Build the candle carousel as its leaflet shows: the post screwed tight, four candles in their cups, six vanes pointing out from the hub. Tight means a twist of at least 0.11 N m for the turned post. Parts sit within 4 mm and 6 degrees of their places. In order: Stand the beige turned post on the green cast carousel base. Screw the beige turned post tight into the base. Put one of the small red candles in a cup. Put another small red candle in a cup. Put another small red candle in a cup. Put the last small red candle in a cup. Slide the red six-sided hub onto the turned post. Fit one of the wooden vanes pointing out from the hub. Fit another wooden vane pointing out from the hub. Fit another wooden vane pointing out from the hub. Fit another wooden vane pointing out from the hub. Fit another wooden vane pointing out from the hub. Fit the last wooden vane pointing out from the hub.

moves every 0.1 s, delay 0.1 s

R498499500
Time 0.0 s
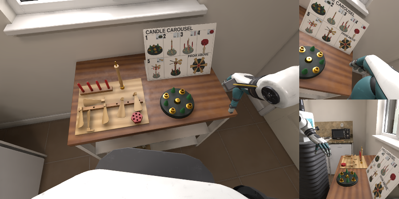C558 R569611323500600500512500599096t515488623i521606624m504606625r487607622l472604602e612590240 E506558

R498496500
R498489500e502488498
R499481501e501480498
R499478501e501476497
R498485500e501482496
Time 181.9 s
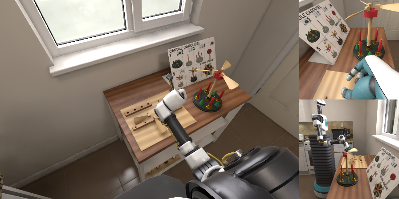C549 R529654392466574558591511540007t515531624i515563625m506543574r490540566l478539559e546629279 E472549

R496550489500505505500
R497537491500503504500
R497522495501502503500
R498509497
hold
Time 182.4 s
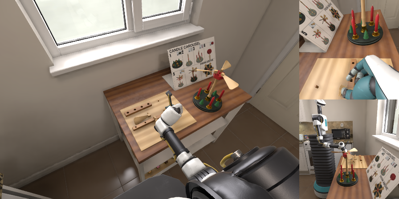C549 R527674388464571560592518534007t515531624i515563625m506543574r490540566l478539559e542631274 E472549

hold
R499498500
hold
R498501501t500498500i500501500
R496506503499500499500
R494511505
R494514507
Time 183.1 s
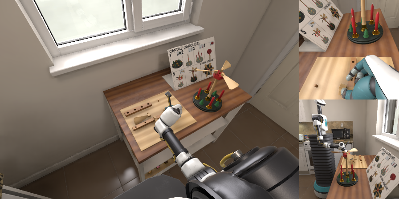C549 R527676389464571560592518534009t515529624i515564625m506543574r490540566l478539559e541631274 E472549

R495515506
R496513505
R498508503
R499503501
hold
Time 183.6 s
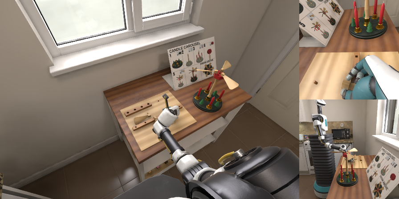C549 R525683392464572560592518534010t515529624i515564625m506543574r490540566l478539559e537630278 E472549

hold
R499498499
Rt500505500i500496500
R500499498
Rt500505500i500496500
Rt500504500i500495500
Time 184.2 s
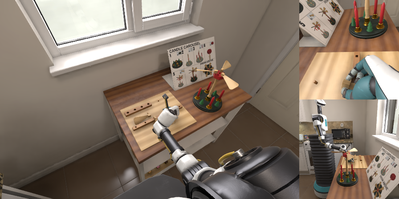C549 R525683392464572560592518534005t515532624i516562625m506543574r490540566l478539559e537630278 E472549

Rt500504500
Rt500501500i500499500
Rt501506498i501496498m500500499r500500499
Rt501510497i501491497m500500497r500500497l501500497
Rt501510497
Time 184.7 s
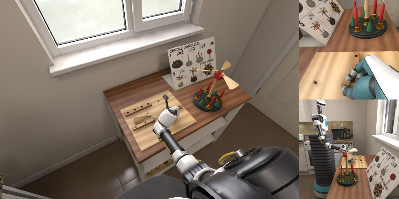C549 R525684392464572560592518534002t515534625i516559626m506543574r490540566l478539559e537630278 E472549

Rt501510497i501491497m500500497r500500497
Rm500500497r500500497l500500498
Rm500500497l500500498
Rm500500497r500500497l500501498
hold
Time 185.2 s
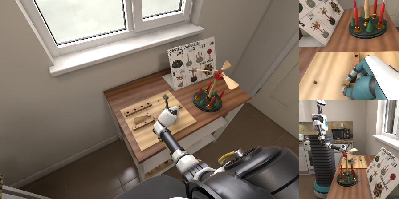C549 R525684392464572560592518534001t515535624i516558625m506544569r490540561l479540555e537630278 E472549

R500497499t501511497m500500497r500501497l500501498
R499490499
R499483499
R499478499m500501497r499501498l500501498
R499478499
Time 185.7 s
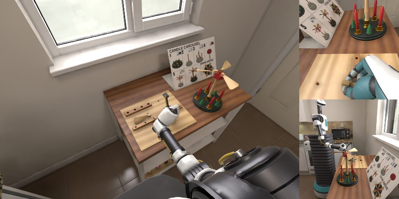C549 R525679392464572560592518534000t514536624i516558625m506544565r490541557l479541553e538630277 E472549

R499485499
hold
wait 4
R500499500
Rt503510496r500501500
hold
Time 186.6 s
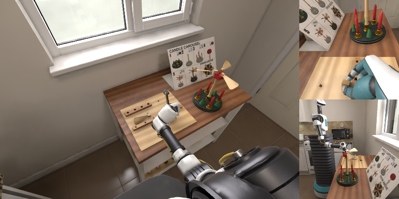C549 R525675392464572560592518534001t514536624i516558625m506545563r490542556l478542551e539630277 E472549

hold
R500492501
R500484503500499500500
R501471506500498500500
R502460509500497499500
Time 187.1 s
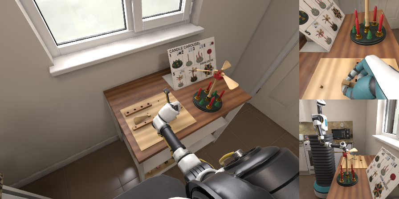C549 R525672392464572560592518534001t515536624i516558625m506545563r490543556l478542551e539630277 E472549

R503449512501495499500
R504442514501495499500
R505440516500495500500
R505440517500494500500
R504440517500493499500
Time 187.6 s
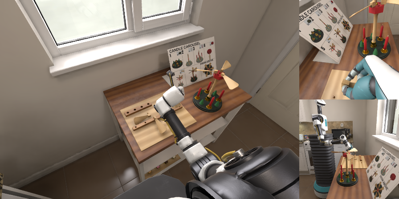C549 R527647399460571557589517541001t515536624i516558625m506545563r490543556l478542551e545627285 E472549

R506441517501492499500
R519447520501487498500
R533457524501481497500
R545472527502476497500
R551485526502472497500
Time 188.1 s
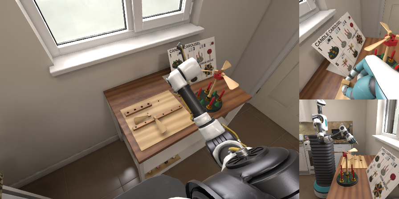C549 R535620409451572549579514560001t516536624i516558625m506545563r490543556l478542551e563614300 E472549

R553493519502473498500
R551495512502476498500
R548497505502478498500
R544498497502481498500
R538498491502486498500
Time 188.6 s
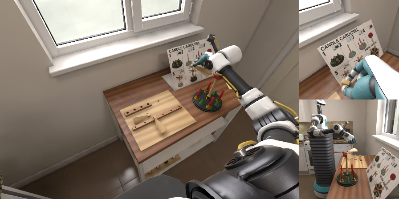C549 R560616417437574524545509589001t516536624i516558625m506545563r490543556l478542551e589589303 E472549

R527498491502491499500
R515498493501495500500t501510497
hold
hold
hold
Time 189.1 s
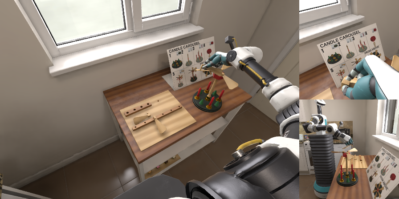C549 R572616414435574516530506595001t515536624i516558625m506545563r490543556l478542551e597577301 E472549

hold
hold
R499498497
hold
hold
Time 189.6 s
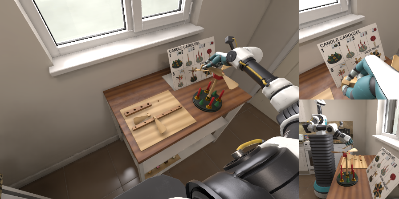C549 R572616414435574516531507595001t515536624i516558625m506545563r490543556l478542551e597576301 E472549

hold
B499499500
B497495501
B494490502
B491484503
B488479504
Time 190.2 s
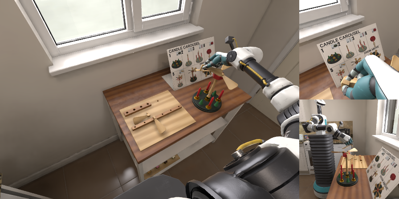C549 R573616414435574516531506595001t515536624i516558625m506545563r490543556l478542551e599576301 E472549

B485475505
B483472505
B482470505
B481468506
R498498498 B482468506
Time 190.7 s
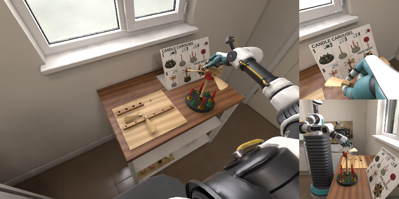C549 R572616414435574516531507595001t515536624i516558625m506545563r490543556l478542551e598576301 E472549

B483470505
B484473505
B485476505
B488480504
B491484503
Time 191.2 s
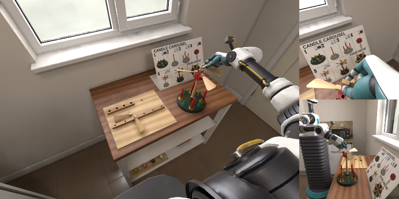C549 R571616414435574516531507595001t515536624i516558625m506545563r490543556l478542551e597576301 E472549

B494490502
B498496501
hold
R497498499500500499500
hold
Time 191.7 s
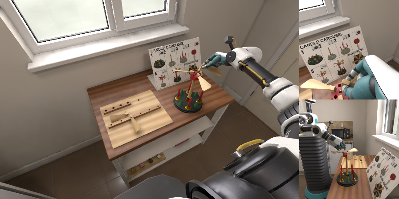C549 R571616414435574516531506595001t515536624i516558625m506545563r490543556l478542551e597576301 E472549

hold
R502504497502499498500
R503509496503499496500
R502513496503499496500
R500513498
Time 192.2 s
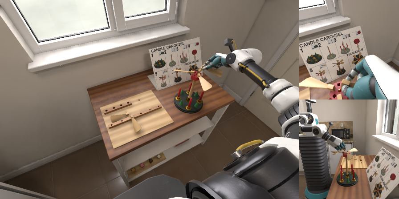C549 R573618413437576517530504595001t515536624i516558625m506545563r490543556l478542551e598576300 E472549

R499508498
hold
hold
hold
hold
hold
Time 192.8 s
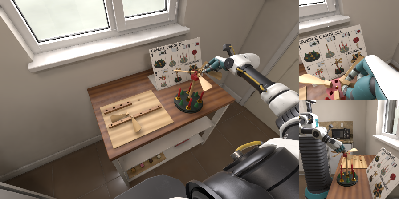C549 R573623413438577518529502596001t515536624i516558625m506545563r490543556l478542551e597579300 E472549

R498499499
R497500499
R498500499
R499500499
R500500499
R500499499500499499500
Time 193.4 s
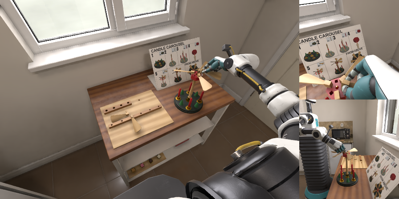C549 R573623413438577518529502596001t515536624i516558625m506545563r490543556l478542551e597580300 E472549

R498498499503497495500
R497498498506496490500
R496498496508497487500
R494497495508500487500
R494498496507502489500t500509497i501491497
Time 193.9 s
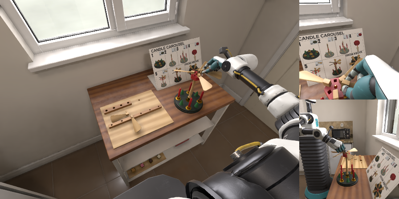C549 R573624413447582521525492597001t515536624i516558625m506545563r490543556l478542551e598580298 E472549

R495499497505503493500
hold
R498499498
hold
hold
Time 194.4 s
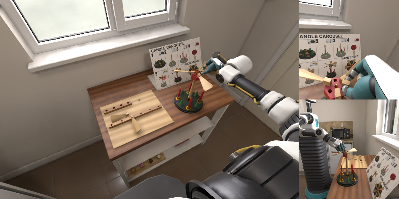C549 R572624413457586528526482595001t515536624i516558625m506545563r490543556l478542551e599581296 E472549

hold
R499502499
R499505499499501500500
R499507499498502501500
R499506499498502500500
R498504499
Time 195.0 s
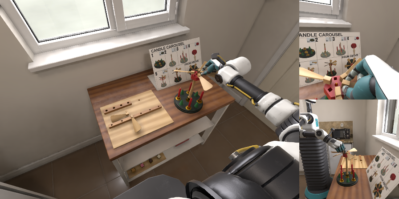C549 R572626413457586527528484595001t514536624i516558625m506545563r490543556l478542551e598583296 E472549

Rt502509498
hold
R499500499
hold
Rt501505499i501495499
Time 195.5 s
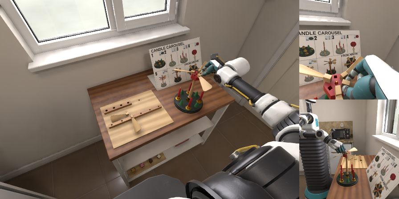C549 R572627413457586527528485595001t515536624i516558625m506545563r490543556l478542551e596585296 E472549

R498499499t499500500i500499500
Rt500498500i500502500
R498499499t500496500i500503500
R499496498t500497500
R500490497
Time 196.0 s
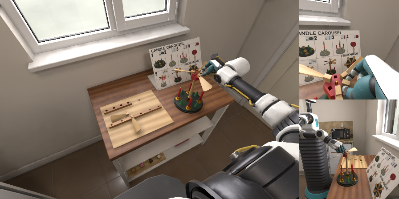C549 R572627413457586527528485595003t514535624i516560625m506545563r490543556l478542551e597585296 E472549

R498478498501498499500t500498500m500500501r500500501l500500501
R492466499502495498500m500499504r500500503l500499503
R482456500503491497500r500499503
R472450501504487495500m500498505r500497504l501498505
R465447502505484494500m500500506r500498505l500499503
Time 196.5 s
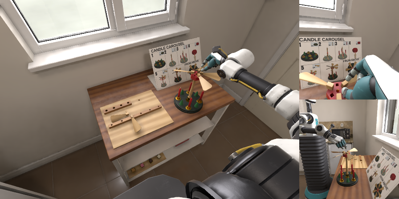C549 R569615413457587526521482596006t514531624i516562626m507544566r490542559l478541553e601573297 E472549

R463447503505483494500l500500503
R460450503505481494500m500501504r500501503l500500502
R454454500506478493500r500500502
R449463496508475491500m500500502r500500502l501500501
R447476491509472490500r500500502l501500501
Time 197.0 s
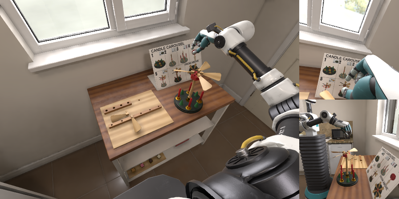C549 R550590414460589521487472595006t514531624i516562626m507544573r490540564l478540558e592578307 E472549

R447487487509471489500i500501500
R448493484509471489500
R448496482509471489500i499500500l500499501
R448498482509470489500
R447498482509470489500
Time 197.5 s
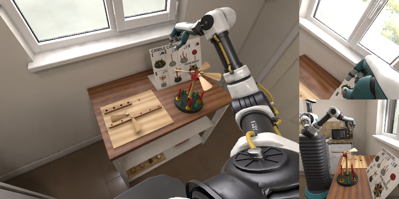C549 R523583408468593517438466571007t514531624i516563626m507544574r490540566l479540559e572588318 E472549

R447498481509470490500
R449499481509471490500
R450502481509471489500
R453511480508472489500
R457526479507474490500
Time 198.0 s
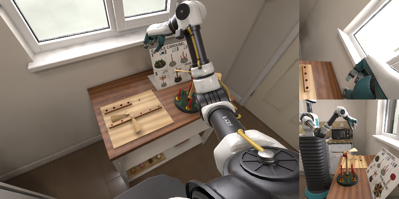C549 R497584399478596518406474522007t514531624i515562626m507544574r490540566l479539560e546591327 E472549

R467542481506479492500
R479554483505485495500
R488560485503489497500
R490560485503491497500
R489559485503492497500
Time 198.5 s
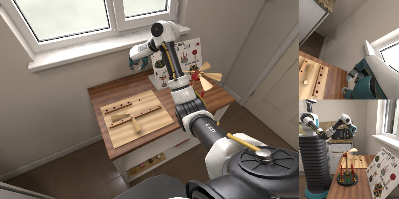C549 R482607391484597520402486487007t514531624i515562626m507544574r490540566l479539560e532601321 E472549

R488558485503492497500
R488559485502492497500
R488559486502492497500
R489560487503491497500
R491562486503491496500
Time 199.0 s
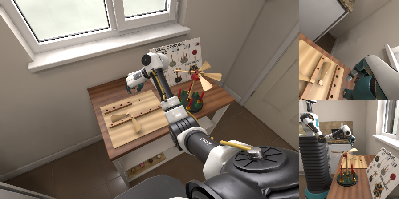C549 R476639384486596522404492472007t514531624i515562626m507544574r490540566l479539560e527613310 E472549

R491558486503492497500
R491551487503493497500
R492538490503495498500
R495525492502496499500
R497514494
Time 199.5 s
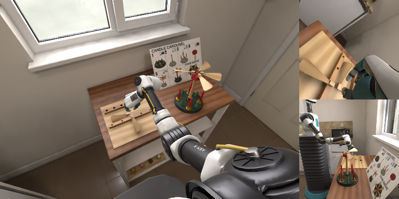C549 R472668379487596525409499458007t514531624i515562626m507544574r490540566l479539560e520616304 E472549

R499505497
hold
hold
hold
R499498499500500499500
R499499499t501495501i500505500
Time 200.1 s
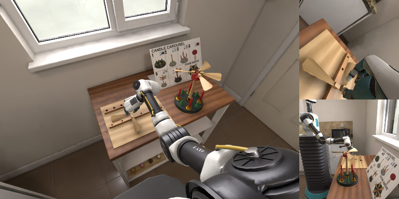C549 R471672378487596525410499457007t514531624i515562626m507544574r490540566l479539560e519617304 E472549

R499504499
R499510498
R499516498t500498500
R499518498
R499517499
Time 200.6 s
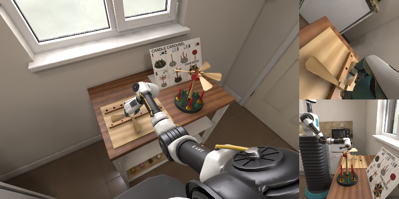C549 R471677378488596525410500457014t515527625i515567626m507544574r490540566l479539560e518616304 E472549

R499514499
R500507498
R500501498
hold
hold
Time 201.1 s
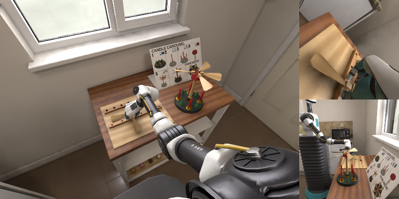C549 R471683377488596525410500457014t515526625i515567626m507544574r490540566l479539560e517615305 E472549

hold
hold
R500499500
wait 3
R500496498t500507500i500494500
R501496498
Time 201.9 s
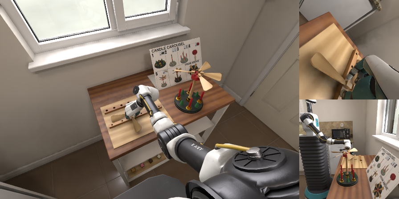C549 R471683378488596525410500457014t515526625i515567626m507544574r490540566l479539560e517615305 E472549

R501497498i500494500
Rt500506500i501494500
Rt500505500i501494500
Rt500506500i501493500
Rt500503499i500495499
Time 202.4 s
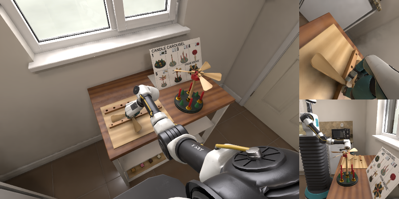C549 R471682378488596525410500457002t515535625i516559626m507544574r490540566l479539560e518615305 E472549

Rt500507497i501492497m500500499r500500498l500501498
Rt501511496i502488495m500500497r500500497l501500497
Rt501511496i502489496l501501497
Rt501512496i502488496m500500497r500500497l501501497
Rm500500497r500500497
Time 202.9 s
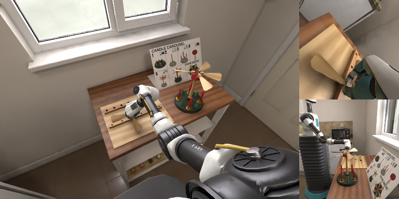C549 R471682378488596525410500457000t515536625i516558626m507544571r490540563l479539557e518615305 E472549

Rm500500497l500500498
R500497499m500500497r500500497l500500498
R500489499
R500481499m500500497r500501497l500501498
R500477499
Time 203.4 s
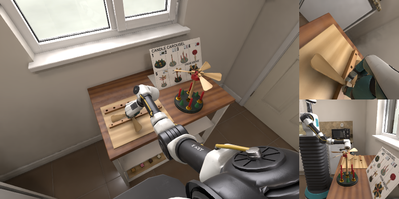C549 R471681377488596525410500457000t515536624i516558626m507544567r490540559l479540554e518615305 E472549

R500479499m500500497r500501498l500501498
R499486499
hold
Rt502511497m500501498r499501499
hold
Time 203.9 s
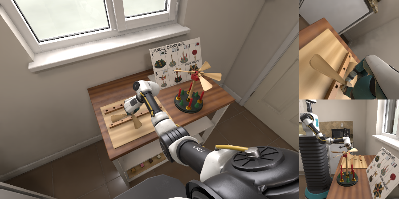C549 R471673378488596525410500457000t515536624i516558626m507544564r490541557l478541551e519617304 E472549

R500498498
hold
hold
R502492500
R504483501500502499500
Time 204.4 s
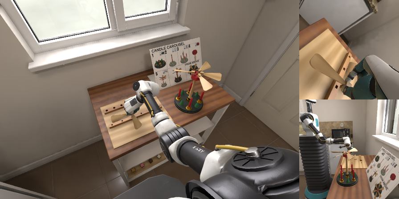C549 R471673377488596525410500457001t515536625i516558626m507545562r490542556l478542551e519617303 E472549

R510468502501504499500
R515456503501506499500
R518445504501507499500
R520439505500508498500
R520435506500509498500
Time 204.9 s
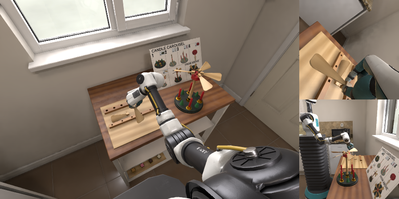C549 R477656379491596527407502464001t515536625i516558626m507545562r490542556l478542551e525618303 E472549

R520437507501509498500
R526442510501512498500
R535447515501515498500
R547463518502520497500
R556478519502524496500
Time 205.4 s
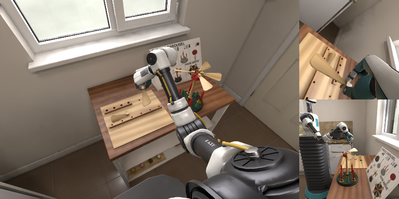C549 R491626385501596529402506484001t515536625i516558626m507545562r490542556l478542551e536613311 E472549

R560491521502526495500
R559497522503525495500
R559499524504525495500
R560499524503526496500
R561498524503526496500
